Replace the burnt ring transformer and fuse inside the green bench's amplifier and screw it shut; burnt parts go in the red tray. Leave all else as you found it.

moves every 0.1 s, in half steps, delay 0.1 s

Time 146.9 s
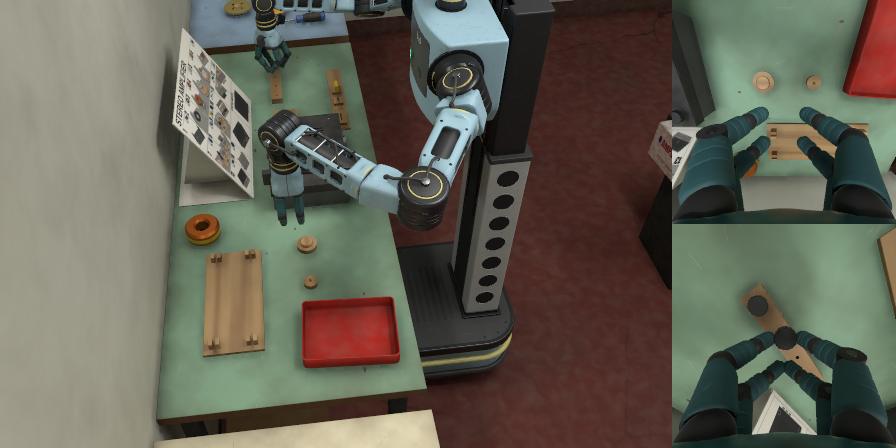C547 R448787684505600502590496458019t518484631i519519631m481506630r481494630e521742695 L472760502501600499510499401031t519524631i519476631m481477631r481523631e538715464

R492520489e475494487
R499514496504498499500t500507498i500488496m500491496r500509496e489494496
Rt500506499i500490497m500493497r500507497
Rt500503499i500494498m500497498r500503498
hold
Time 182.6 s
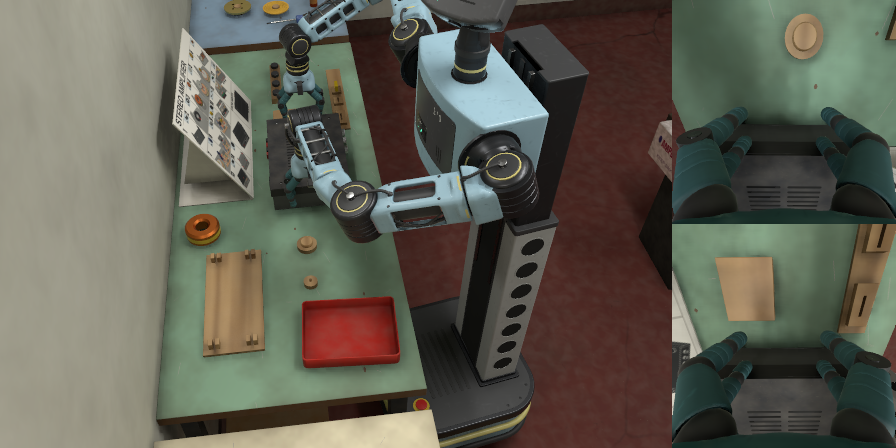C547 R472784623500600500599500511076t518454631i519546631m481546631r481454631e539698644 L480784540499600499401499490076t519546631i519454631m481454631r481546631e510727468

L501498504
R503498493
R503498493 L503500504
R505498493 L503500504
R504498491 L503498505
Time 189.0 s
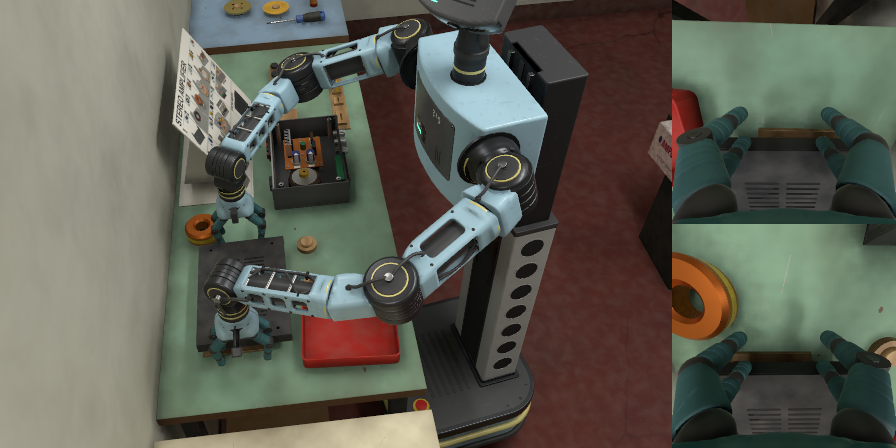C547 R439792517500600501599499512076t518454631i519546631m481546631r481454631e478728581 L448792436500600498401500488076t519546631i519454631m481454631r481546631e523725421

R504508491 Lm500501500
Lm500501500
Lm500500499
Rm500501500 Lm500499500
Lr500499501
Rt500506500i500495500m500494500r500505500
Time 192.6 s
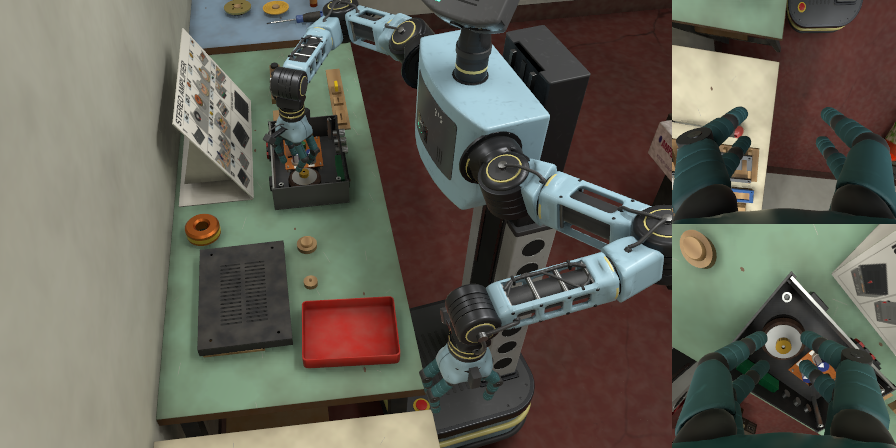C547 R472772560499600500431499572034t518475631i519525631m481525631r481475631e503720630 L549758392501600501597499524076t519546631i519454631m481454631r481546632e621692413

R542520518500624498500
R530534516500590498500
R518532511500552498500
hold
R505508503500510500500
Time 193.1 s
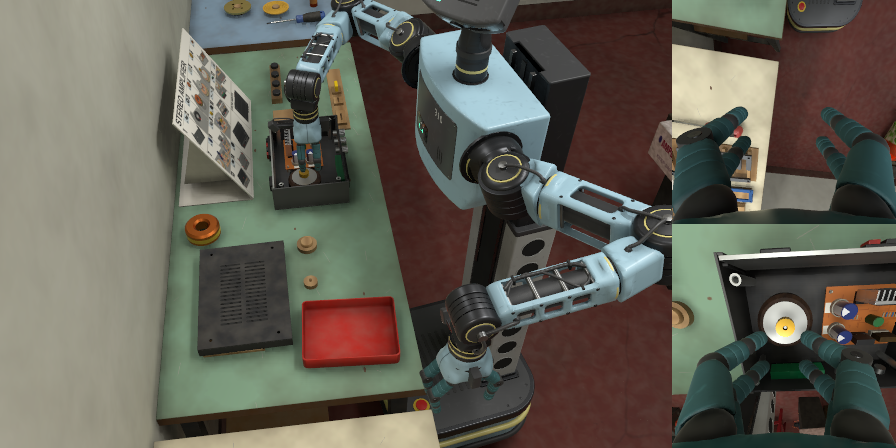C547 R479776563500600500492500600034t518475631i519525631m481525631r481475631e508717634 L549758392501600501597499524076t519546631i519454631m481454631r481546632e621692413

R502502502
hold
hold
R500514500500502500500
R500530498500506500500
R500540498500510500500
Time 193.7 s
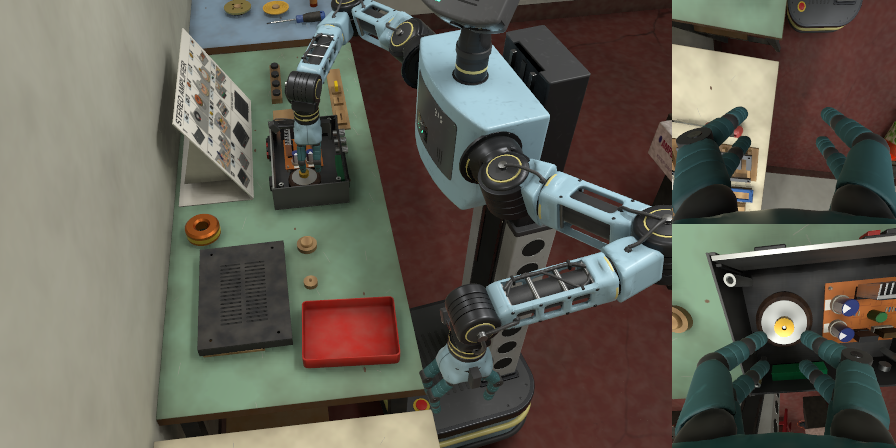C547 R479777563500600500497500600034t518475631i519525631m481525631r481475631e509718634 L549758391501600501597499524076t519546631i519454631m481454631r481546632e621692413

R502540498500510500500
R502534500500508500500
R502526502500506500500
R502516500
hold
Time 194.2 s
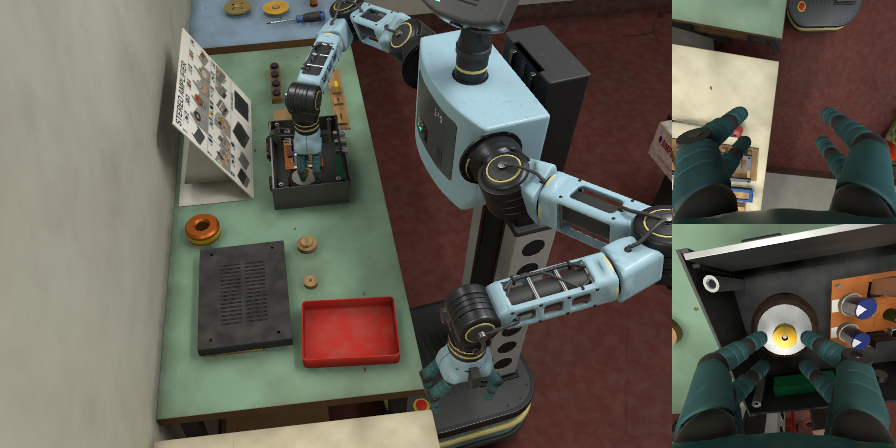C547 R479785563500600500503500600034t518475631i519525631m481525631r481475631e508720633 L549758391501600501597499524076t519546631i519454631m481454631r481546632e621692413

hold
R502500502
hold
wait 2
Rt500506500i500493500m500494500r500506500
R500498502t500504500i500494499m500495499r500505499
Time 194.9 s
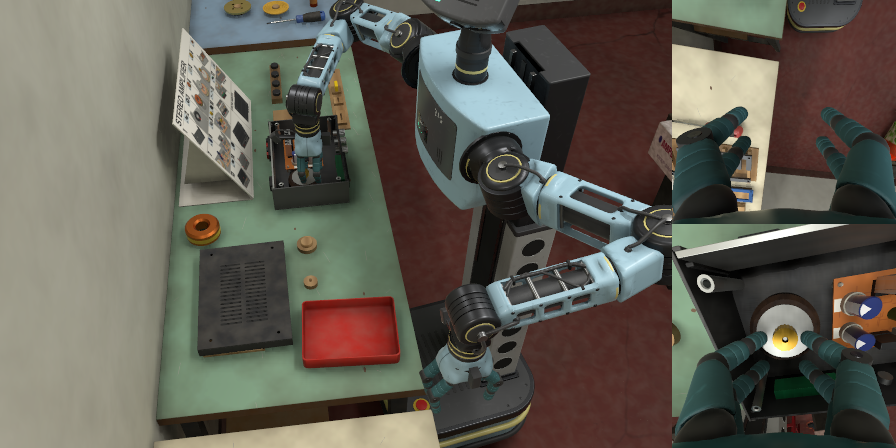C547 R479786563500600500504500600034t518475631i519525631m481525631r481475631e508721633 L549758391501600501597499524076t519546631i519454631m481454631r481546632e621692413

Rt500515495i500477492m500477492r500523492
R500496502500498500500t500505500i500497500m500495500r500505500
Rt500499500i500501500m500498501r500502501
Rt500504500i500492498m500499501r500501501 L502500500
Rt500518492i500470486m500477488r500523488
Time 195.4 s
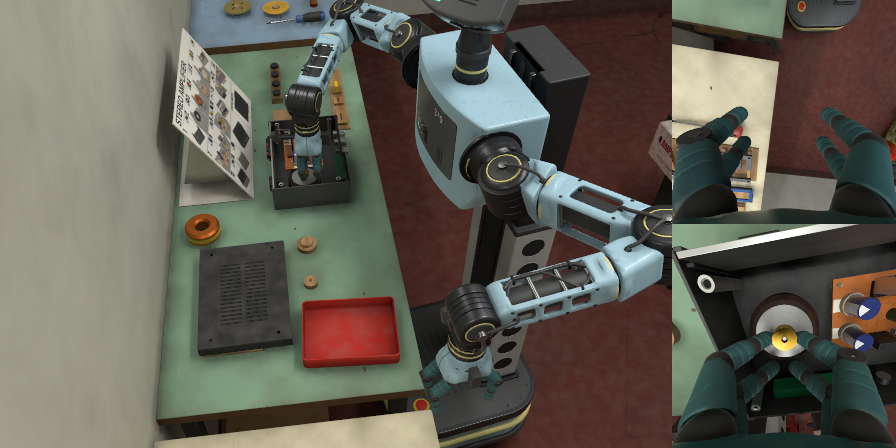C547 R479786563500600500503500600023t518481631i519521631m481514630r481486630e508721633 L549758392501600501597499524076t519546631i519454631m481454631r481546632e621692413

R500498502500498500500t500530483i500455469m500461471r500539471
Rt500532480i500453463m500463468r500537468
R500498500500496502500t500531482i500453465m500467474r500532474
R500498502498492502500t500530483i500454466m500469475r500531475
R500498502498486502500i500455467m500469476r500531476
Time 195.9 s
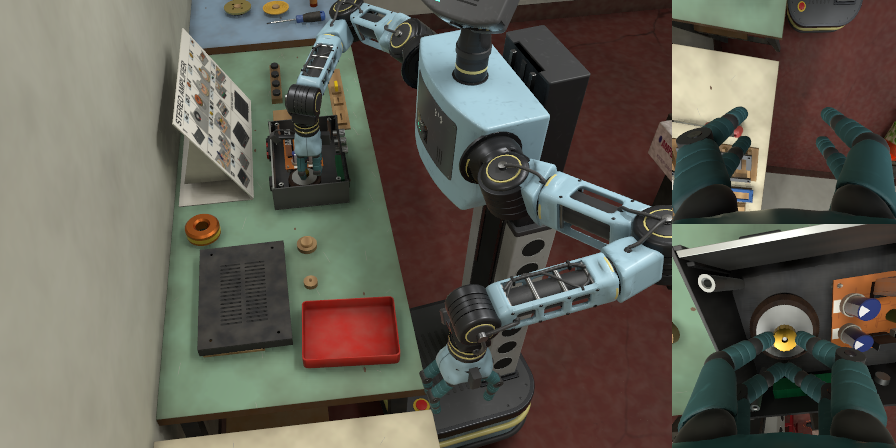C547 R479786563500600501502499600018t519484630i519518631m481505626r481496626e508721633 L549758391501600501597499524076t519546631i519454631m481454631r481546632e621692413

R501498504498478500500t500529484i500455468r500530476
R499498506500472500500m500470477r500530477
R500498508500464500500t499528484i500456469
R500498508500454500500
R500498510500444500500t498528485i500456470m500471478r500529478
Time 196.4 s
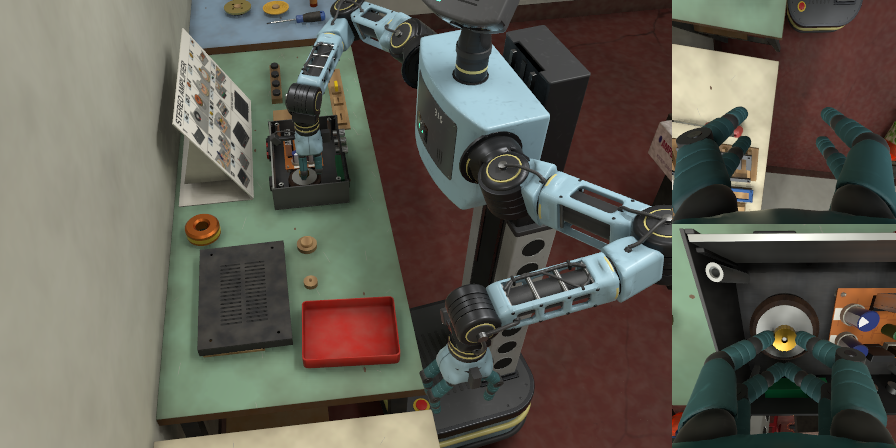C547 R479786564500600500486500599018t520484630i519518631m481505626r481495626e509720634 L549758391501600501597499524076t519546631i519454631m481454631r481546632e621692413

R502498512500436500500
R503498514500430500500
R503498514500426500500t499527485i501458471m500471479r500528479
R501500514498424500500
R497500513500428500500i501458471m500472479
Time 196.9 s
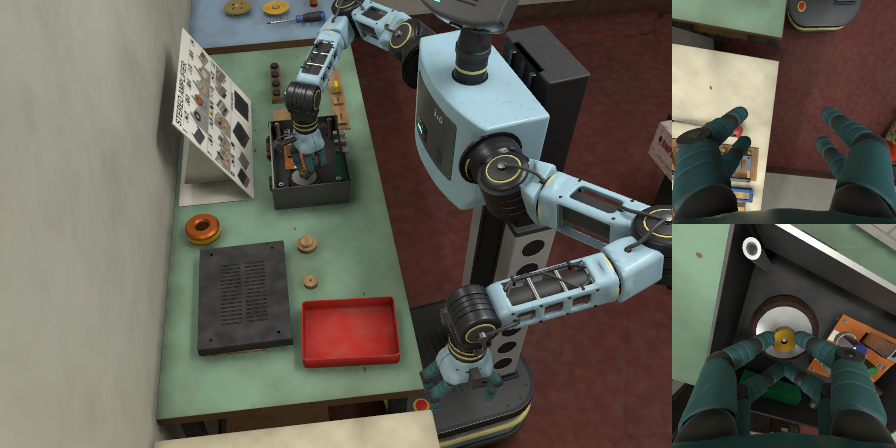C547 R478786565500600500445500584018t519484630i519518631m481505627r481495626e509719634 L549758391501600501597499524076t519546631i519454631m481454631r481546632e621691414

R498500509500446500500t499527486
Ri501458472
Ri501458471
hold
hold
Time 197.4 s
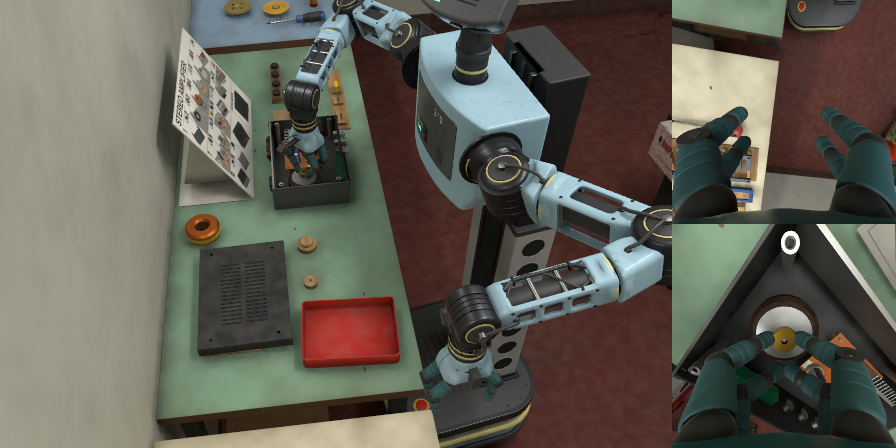C547 R477786566500600500424500565018t519484630i519517631m481505627r481495626e510718635 L549758391501600501597499524076t519546631i519454631m481454631r481546632e621692413

Ri501458472
R503500505500498500500t499525488i501461475m500474482r500525483
R501500506500488500500t499520492i501467482m500481489r500519489
R500500508500474500500t499516493i502472486m500485492r500514492
R496500509500452500500t499514495i502476489m500489494r500511494
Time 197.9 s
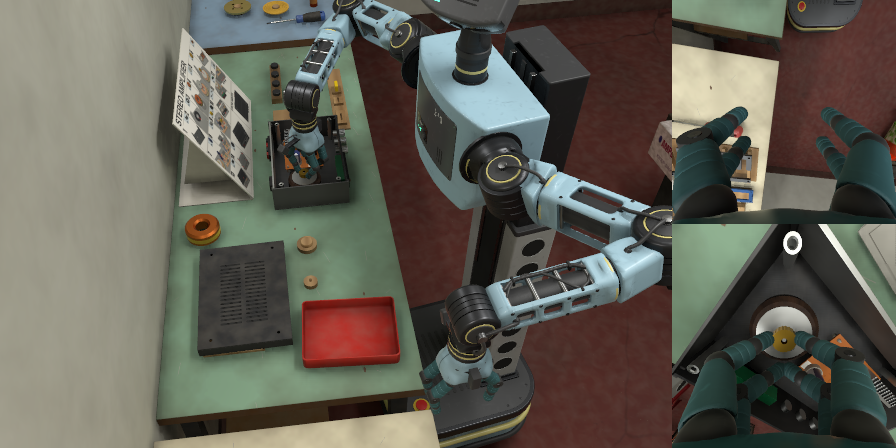C547 R477786566500600500422500562018t519483630i519517631m481505627r481495627e510718635 L549758391501600501597499524076t519546631i519454631m481454631r481546632e621692413

R492500512500430500500t500513496i502478491m500491496r500509496
R488500511500402500500t500511496i502481492m500493497r500507497 L503498504
R484498509500378500500t500511496i502482493m500494497r500506497
R479498506500362500500t500510497i502483494m500495498r500505498
R478498500500354500500i502484494
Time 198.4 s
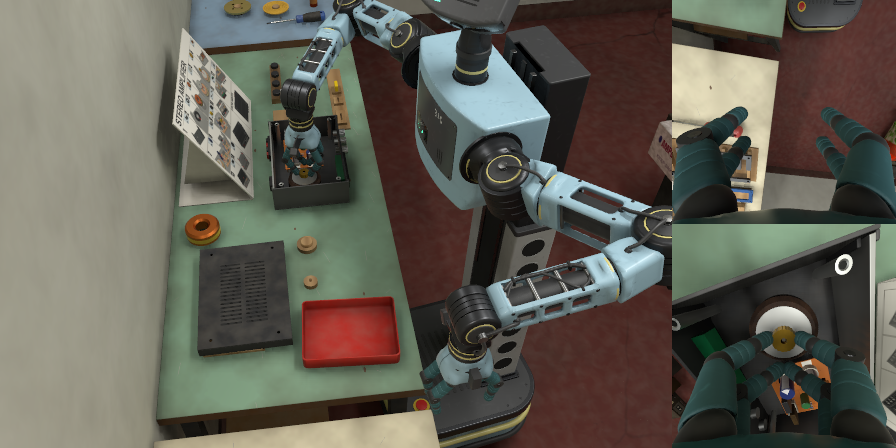C547 R475786567500600500400500509019t519482630i519518631m481506628r481494627e510718635 L549758391501600501597499524076t519546631i519454631m481454631r481546632e621692413

R479498496500350500500i502484494m500496498r500504498e483504489
R480500492500350500500t499509497i502485494
R483500487500350502500i502485494m500496498r500504498
R485500485500350502500i502485494
R490500482500350502500i502485494m500497498
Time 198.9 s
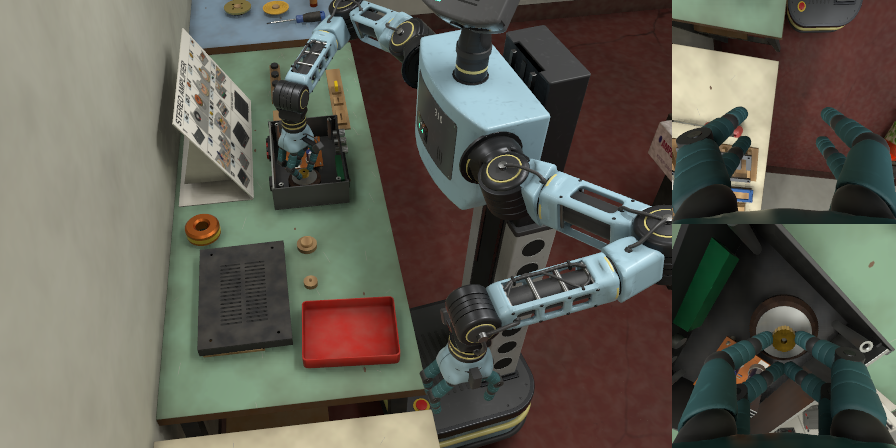C547 R473786566500600500432500427019t519482631i519518631m481506628r481494628e507719633 L549758391501600501597499524076t519546631i519454631m481454631r481546632e621691413

R494500479500350500500i502485494
R498500478500350500500i502486495r500503499
R502500479500350500500i502485495
R508500478500350500500i502486495
R512500479500350500500i502485495e489500494
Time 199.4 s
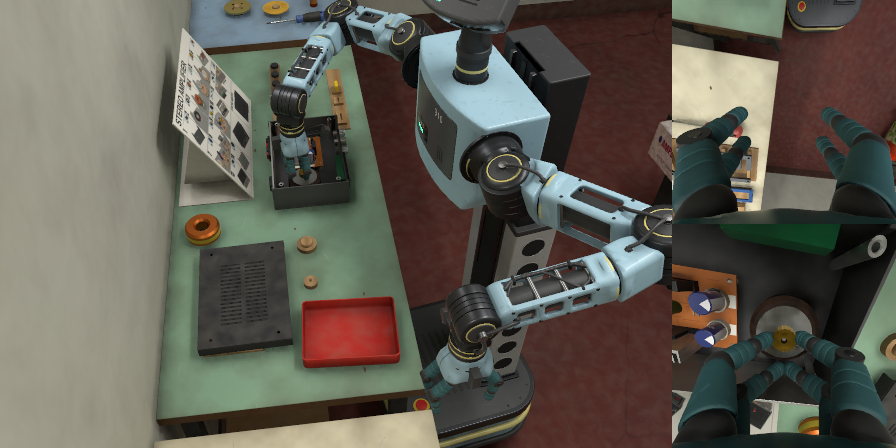C547 R472786562500600500537500407020t518482631i519518631m481507627r481494628e504721630 L549758391501600501597499524076t519546631i519454631m481454631r481546632e621691413

R515500483498350500500i502485495m500497499e491496494
R520498486498350500500i502485495e493494495
R522500489498350500500i502485495e498494500
R524500495500350500500i502485495
R524500499500352500500i502485495
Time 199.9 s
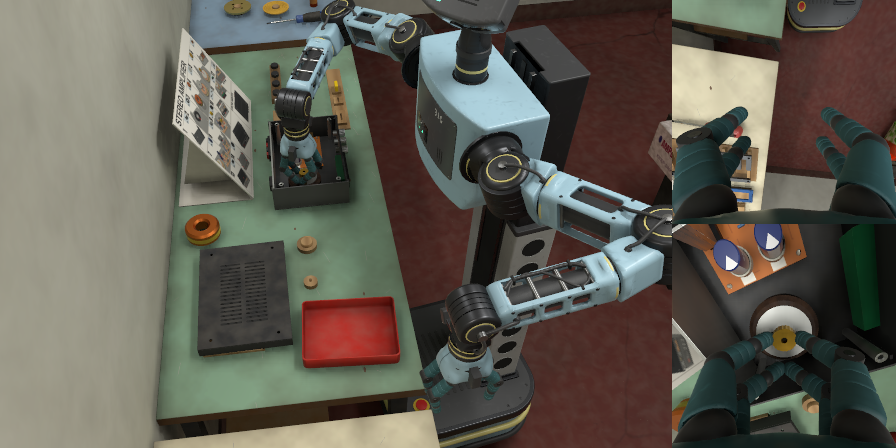C547 R474786560500600500599500483020t518483630i519518631m481507628r481494628e502721629 L549758392501600501597499524076t519546631i519454631m481454631r481546632e621692413

R523500503500352500500i502485495
R522500510498350500500i502485495
R521500512498358500500t500508498i502485495
R515500511498394500500i502485494
Ri502485494
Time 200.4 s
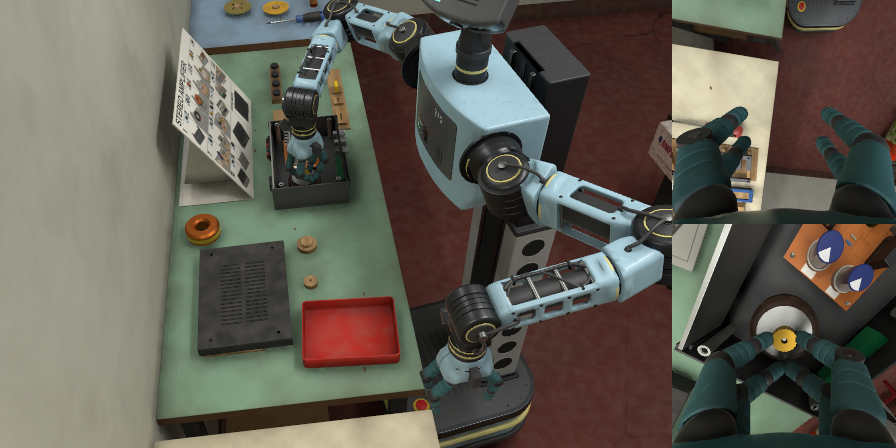C547 R478785561500600500568500574020t518483631i519518631m481507628r481494628e504719631 L549758391501600501597499524076t519546631i519454631m481454631r481546632e621692413

R505500503500474500500i502485494
Rt500508497i502485494
Ri502485494
Ri502485494
Rt500506498i501489496m500497499r500502499
R502500500500502500500t500502500i500496499m500499500r500501500
R502498500500504500500t500499500i500501500m500501500r500499500
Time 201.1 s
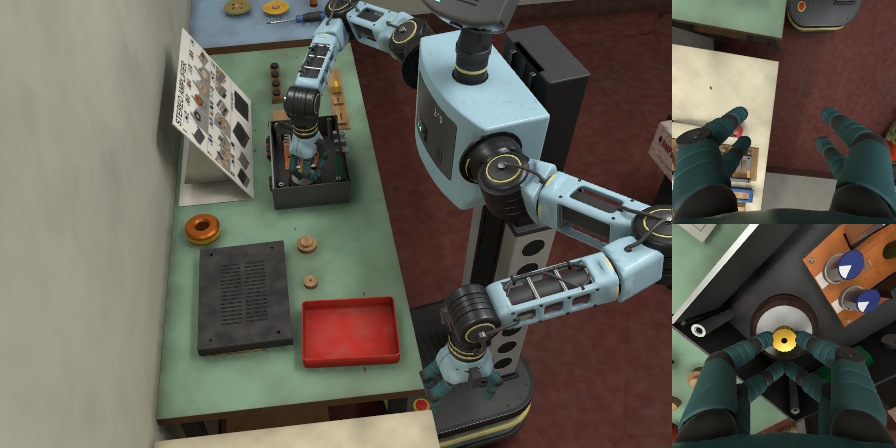C547 R478786561500600500553500585020t519483631i519518631m481507628r481494628e505719632 L549758391501600501597499524076t519546631i519454631m481454631r481546632e621692413

R502496498500506500500t500497500i500503500m500503500r500497500
R500496498500516500500t500495500i500505500m500505500r500495500
R494498493500556500500t500492500i500507500m500513502r500486502
R488500490500600500500t500495500i500505499m500513502r500486502
R483500489500636500500t500498500i500502499m500512502r500488502
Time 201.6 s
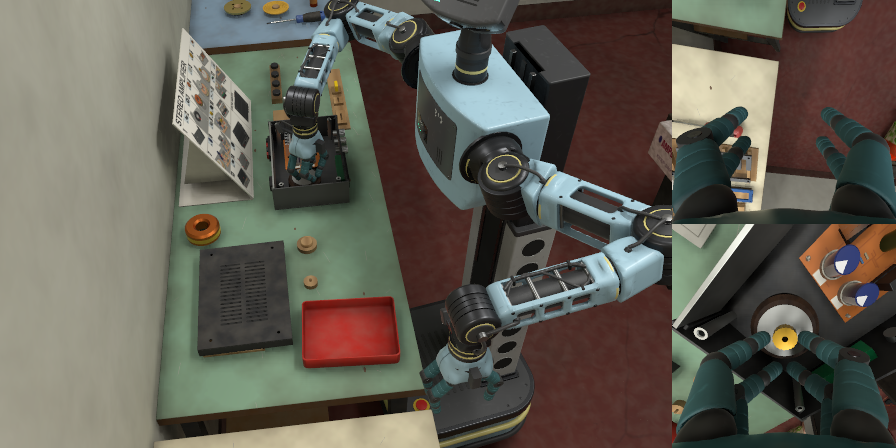C547 R478785561500600500562500579030t519477631i519523631m481512628r481488628e505719631 L549758391501600501597499524076t519546631i519454631m481454631r481546632e621692413

R480500492500652500500r500493502
R479500496500658500500i500499500m500504501r500496501e490506492
R478500500500660500500e493504493
R477500507500660500500r500498500e495500495
R480498510500660500500
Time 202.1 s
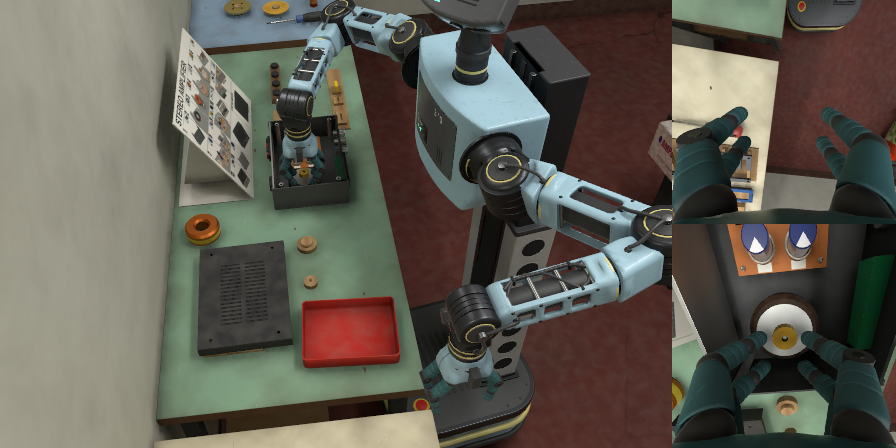C547 R475785559500600500600500503034t519475631i519525631m481524630r481476631e502721629 L549758391501600501597499524076t519546631i519454631m481454631r481546632e621692413

R483500516500660502500m500501500
R486498519500660502500
R490500522500660500500
R495500526500660500500
R501500526500660500500
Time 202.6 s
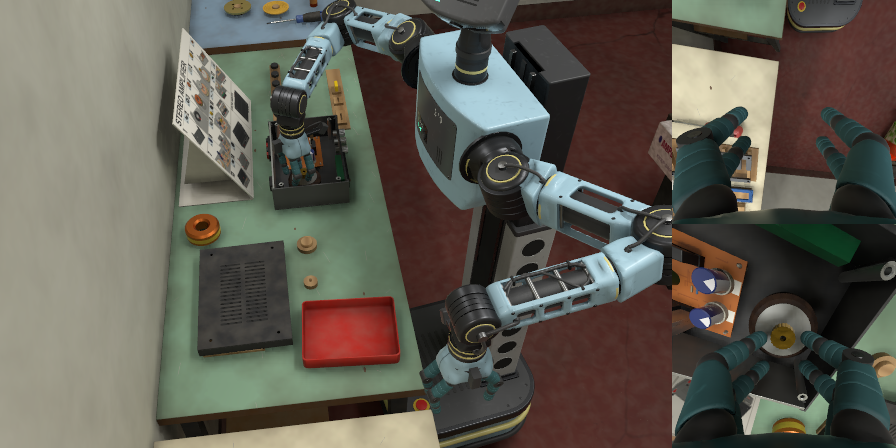C547 R471785562500600500538500408034t519475631i519525631m481525631r481475631e503721630 L549758391501600501597499524076t519546631i519454631m481454631r481546632e621692413

R505500525500660500500
R511500524500660500500
R517500521500660500500
R522500518500660500500
R523498514500660500500
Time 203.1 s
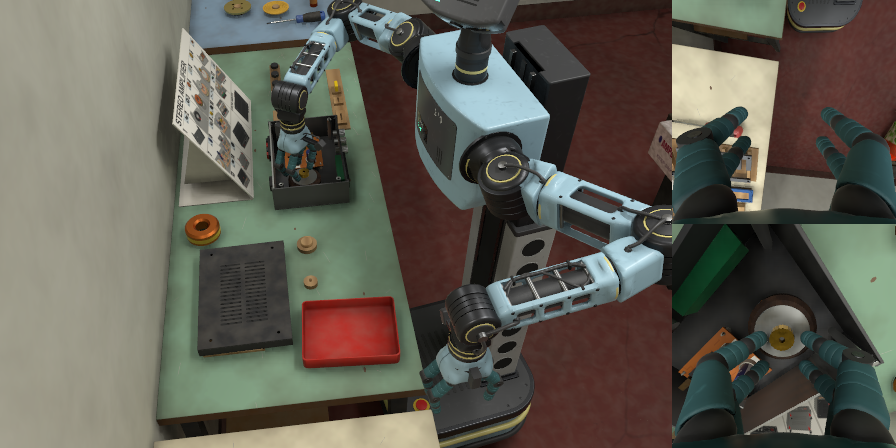C547 R472785565500600500435500424034t519475631i519525631m481525631r481475631e507720633 L549758391501600501597499524076t519546631i519454631m481454631r481546632e621692413

R524498509500660500500
R527498505500660500500
R526498499500662500500e507490507
R525498495500662500500e503492504
R522498489500662500500
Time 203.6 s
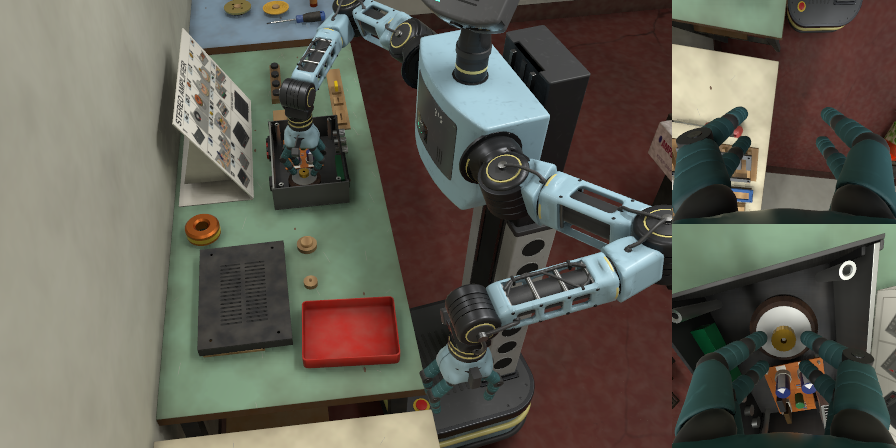C547 R476785567500600500401500512034t519475631i519525631m481525631r481475631e510718635 L549758391501600501597499524076t519546631i519454631m481454631r481546632e621692413

R519498484500660500500
R514500479500660500500
R510500480500652500500
R507500484500612500500
R504498491500564500500
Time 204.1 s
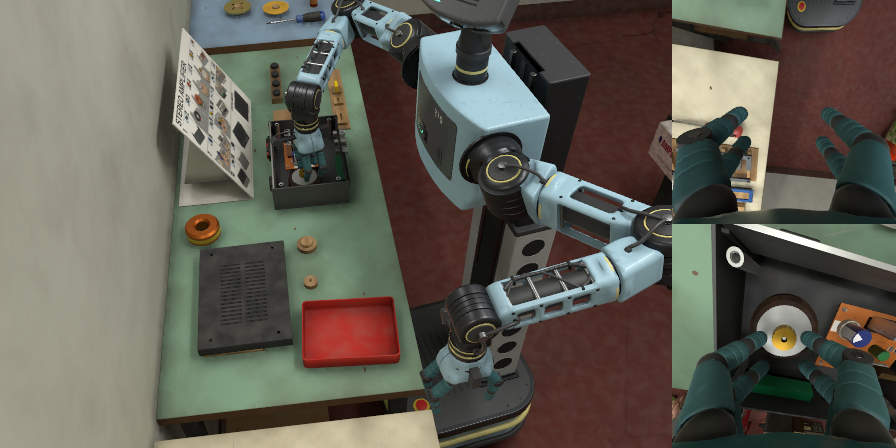C547 R479785564500600500465500594034t519475631i519525631m481525631r481475631e509719634 L549758391501600501597499524076t519546631i519454631m481454631r481546632e621692413

hold
hold
hold
hold
R502502502t500504500i500496500m500496500r500504500
R500504502500498500500
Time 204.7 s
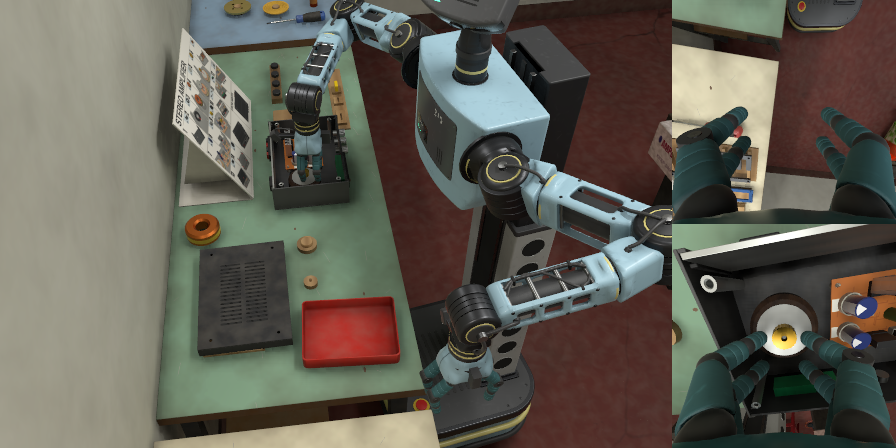C547 R479785563500600500503500600034t519475631i519525631m481525631r481475631e508720633 L549758391501600501597499524076t519546631i519454631m481454631r481546632e621692413

Rt500505500i500496500m500496500r500504500
R500504502500496500500t500504500i500496500m500496500r500504500
Rt500504500i500496500m500496500r500504500
R500502502500494500500t500504500i500496500m500496500r500504500
R500500502500490500500t500501500i500499500m500499500r500501500
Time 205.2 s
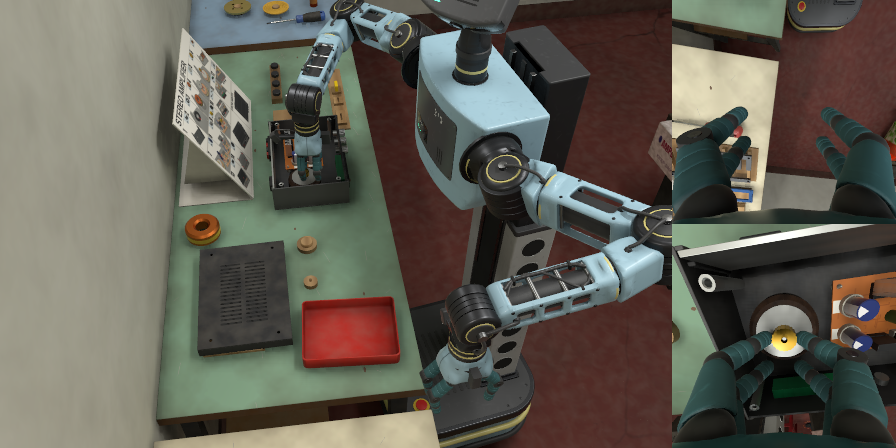C547 R479786563500600500502500600023t519481631i519520631m481520631r481480631e508721633 L549758391501600501597499524076t519546631i519454631m481454631r481546632e621692413

R501500504500484500500t500504498i500494498m500495498r500505498
R501500506500470500500t500507497i500489496m500491497r500509497
R500500510500452500500t500508497i500487495m500490496r500511496
R497500515500416500500t500508498i500486496m500491497r500509497
R493500518498384500500
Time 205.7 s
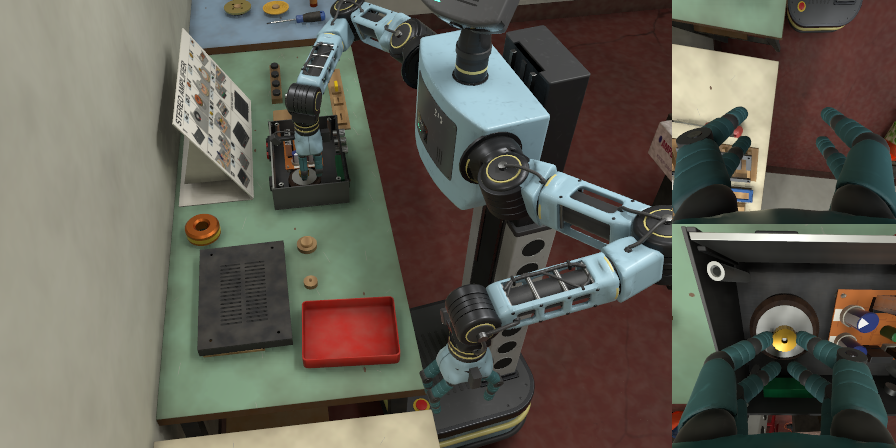C547 R479786564500600500482500598020t519483630i519519630m481510628r481490628e509720634 L549758391501600501597499524076t519546631i519454631m481454631r481546632e621692413

R488500519498360500500
R483500518498350500500m500499500r500501500
R480500514500346502500
R478500511500344502500
R477500507500344502500
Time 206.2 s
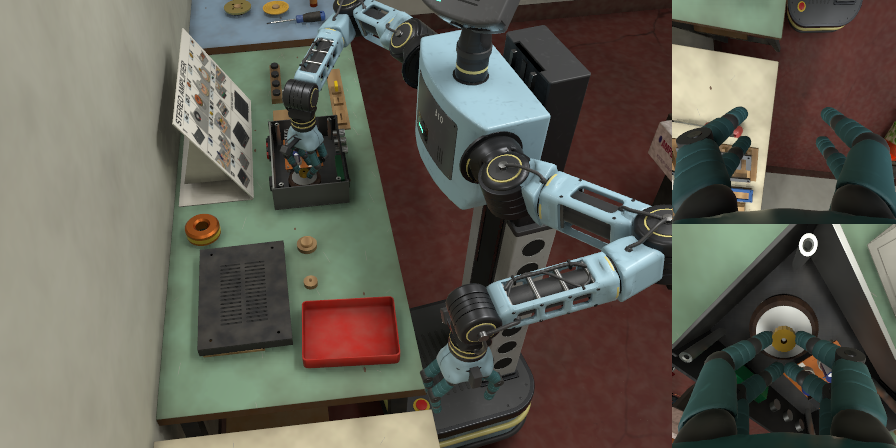C547 R477786567500600500410500543020t519482631i519518631m481507627r481493627e510718635 L549758392501600501597499524076t519546631i519454631m481454631r481546632e621692413

R476498501500344500500e489498494
R477498497500344500500
R478498492500344500500
R479500488500344500500
R482500483500344502500
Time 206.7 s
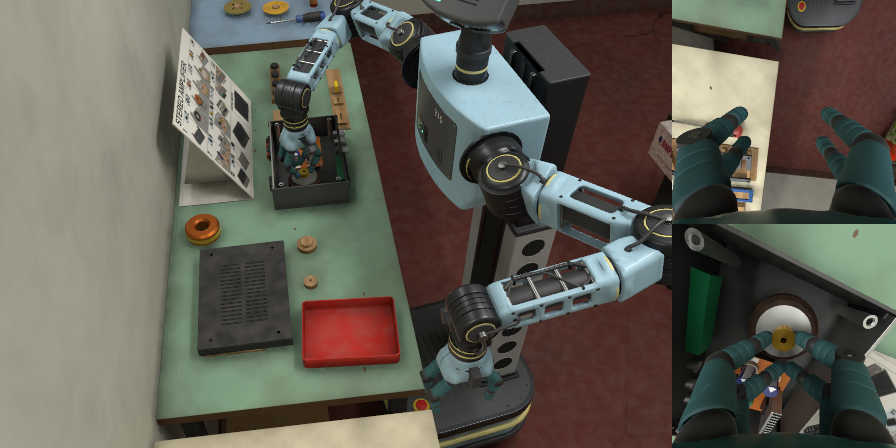C547 R473786566500600500419500441020t519482631i519518631m481507627r481493627e508718634 L549758391501600501597499524076t519546631i519454631m481454631r481546632e621692413

R488500480500344502500
R493500477500344502500
R497498476500344500500
R501498477500344500500
R508498478500344500500
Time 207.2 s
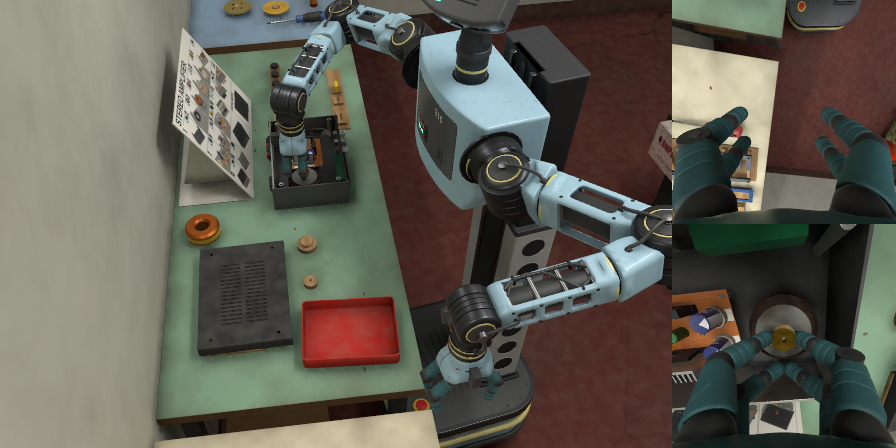C547 R471785563500600500502500400020t519482631i519518631m481507627r481493627e505721631 L549758391501600501597499524076t519546631i519454631m481454631r481546632e621692413

R512500479500344500500e486498491
R519500482500344500500
R522500485500346500500
R525500491500346500500
R525500495498344500500
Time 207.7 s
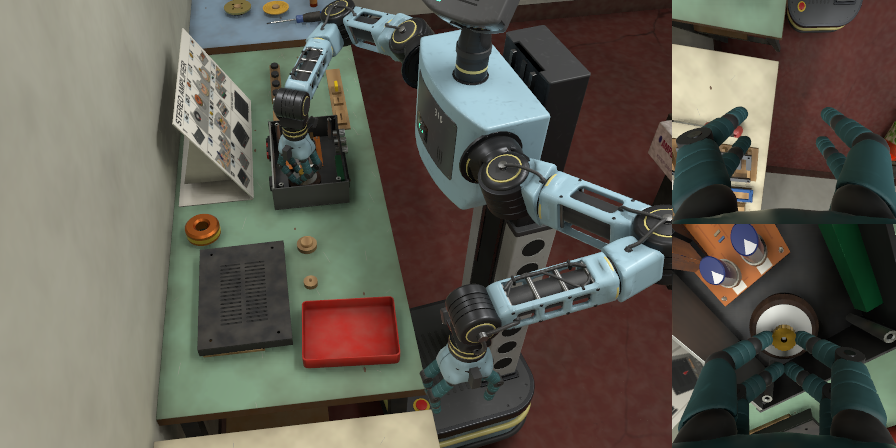C547 R474785560500600500593500462020t519482631i519518631m481507627r481493627e502721629 L549758391501600501597499524076t519546631i519454631m481454631r481546632e621691413

R525500501498344500500
R526500507500344500500
R523500512500344500500
R519500514500352500500
R513500512500392500500
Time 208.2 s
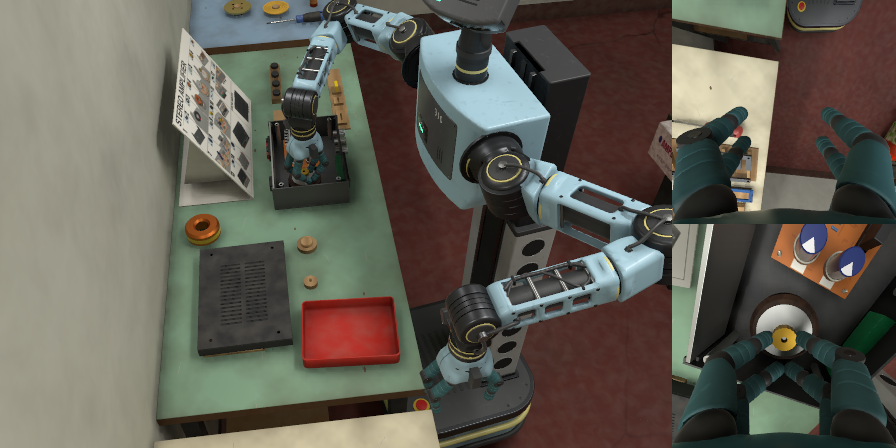C547 R477785560500600500584500554020t519482631i519518631m481507627r481493627e504720630 L549758391501600501597499524076t519546631i519454631m481454631r481546632e621691413

R508500509500438500500
hold
hold
hold
hold
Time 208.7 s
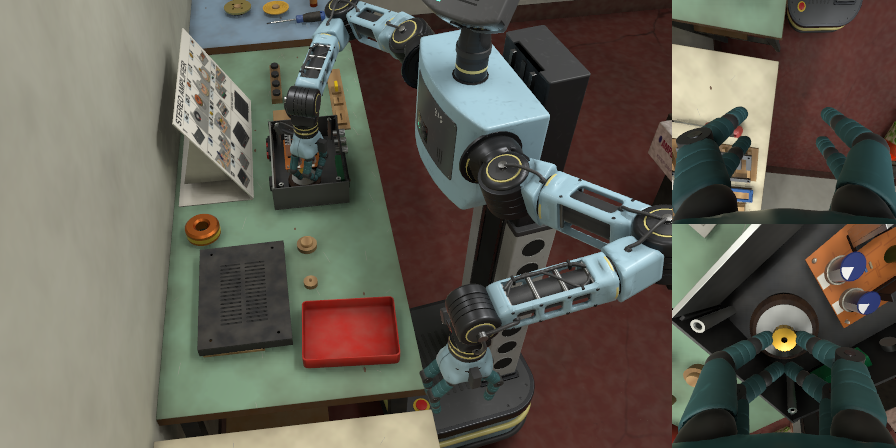C547 R478785561500600500550500587020t519482631i519518631m481507627r481493627e505719632 L549758391501600501597499524076t519546631i519454631m481454631r481546632e621691413

R500498500t500506498i500490497
R500498500500502500500t500502499i500497499
R502496500500506500500t500499500i500501500m500501500r500499500
R502496498500516500500t500497500i500503500m500503500r500497500
R497496495498556500500t500495500i500505500m500506501r500494501
R490498490498600500500t500492500i500507499m500512502r500488502
R485500489500636500500t500495500i500504500m500513503r500487503
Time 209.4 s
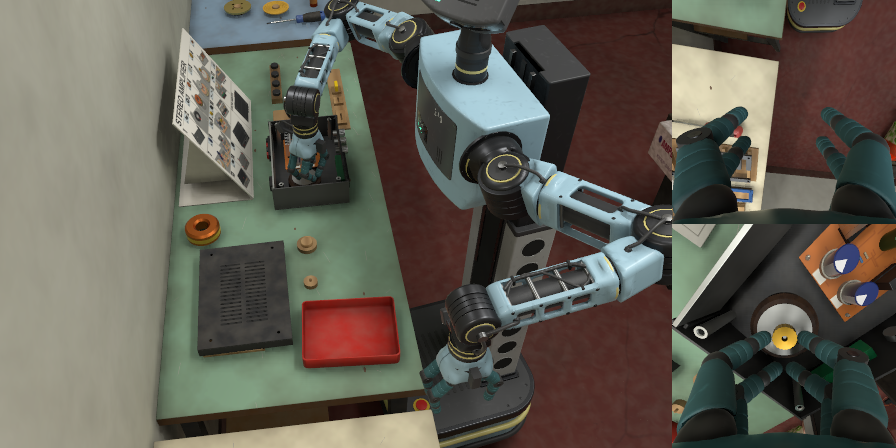C547 R478785561500600500563500578028t519478631i519523631m481511628r481489628e505719631 L549758391501600501597499524076t519546631i519454631m481454631r481546632e621691413

R482500489500652500500m500511503r500489503e485510487
R479500496500658500500m500507502r500493502e490506492
R478500500500660500500i500499500m500504501r500496501e493502495
R477498507500662500500r500497500
R478498511500662500500m500502500r500498500
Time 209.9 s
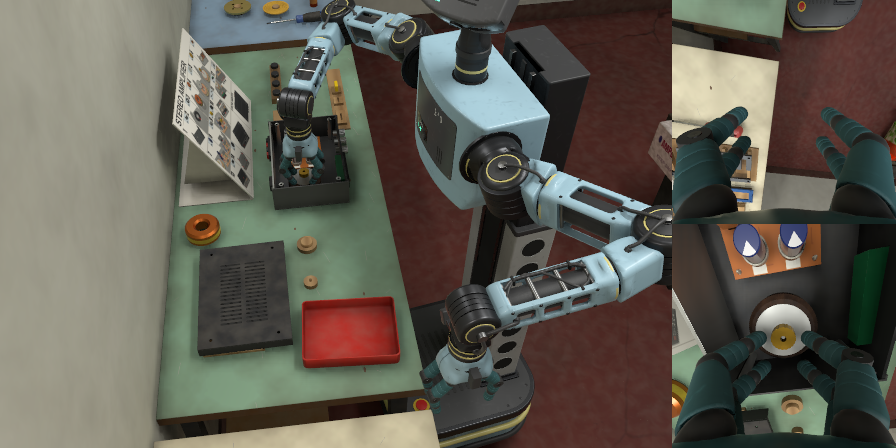C547 R475785559500600500600500496035t519474631i519526631m481523631r481477631e503721629 L549758391501600501597499524076t519546631i519454631m481454631r481546632e621691413

R480500514500662500500
R483500518500662500500
R488500523500662500500
R493500526500662500500
R499500527500662500500
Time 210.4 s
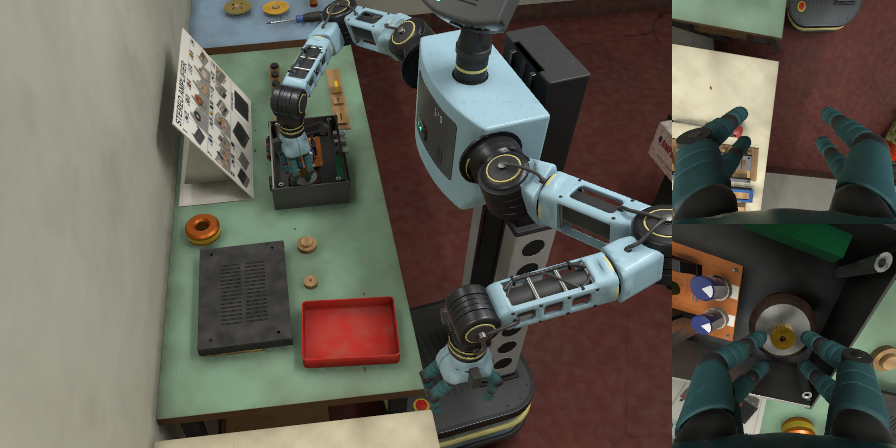C547 R472785562500600500531500405034t519474631i519525631m481525631r481475631e503721630 L549758391501600501597499524076t519546631i519454631m481454631r481546632e621691413

R505500525500660500500
R511500524500660500500
R515498522500660500500
R520498518500662500500
R523498514500662500500
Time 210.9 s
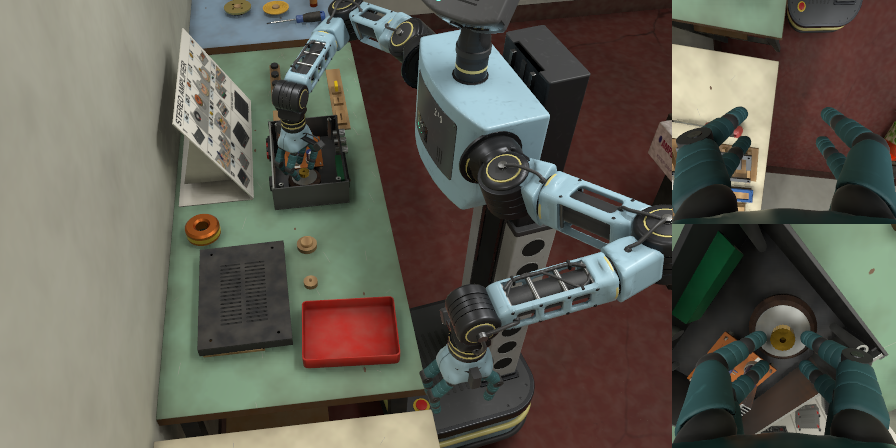C547 R472785566500600500429500429034t519474631i519525631m481525631r481475631e507720633 L549758391501600501597499524076t519546631i519454631m481454631r481546632e621691413

R524500509500662500500e513482512
R525500503500662500500e508484509
R526500499500662500500e507492507
R527500494500662500500
R524500489500660500500
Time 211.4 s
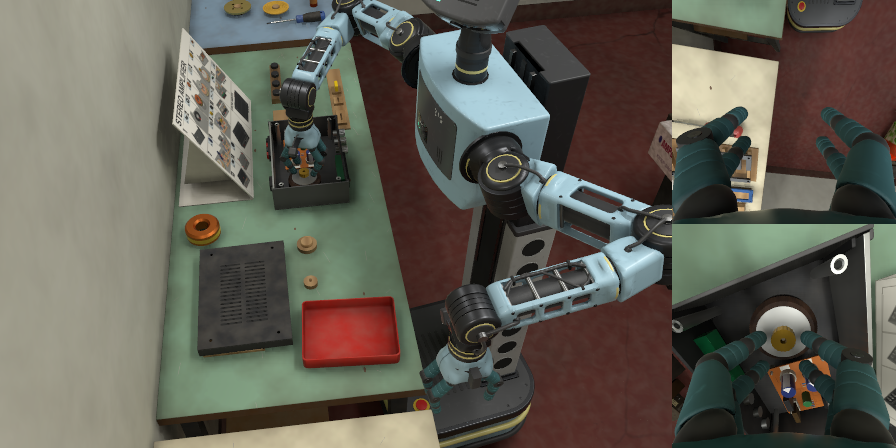C547 R476785567500600500402500521034t519474631i519525631m481525631r481475631e510717635 L549758391501600501597499524076t519546631i519454631m481454631r481546632e621691413

R519500484500660500500
R514500479500660500500
R508498478500654500500
R507498482500614500500
hold
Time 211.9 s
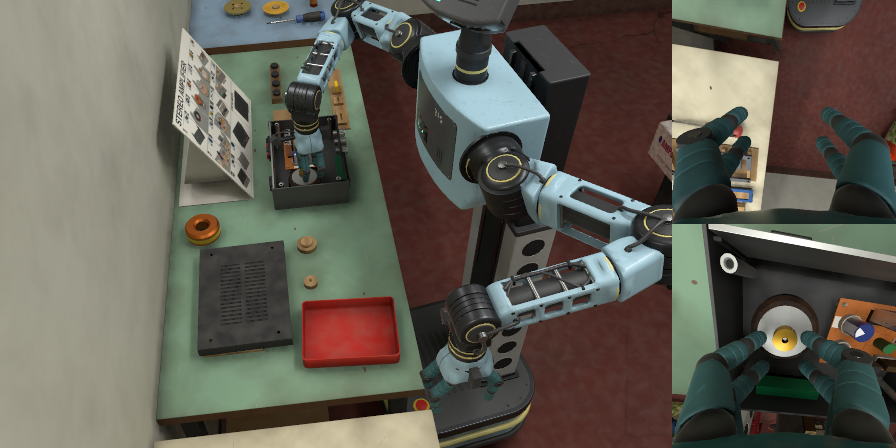C547 R479785564500600500483500599034t519474631i519525631m481525631r481475631e509720634 L549758391501600501597499524076t519546631i519454631m481454631r481546632e621691413

hold
hold
hold
hold
R501502504t500505500i500495500m500496500r500504500
R503502504500498500500
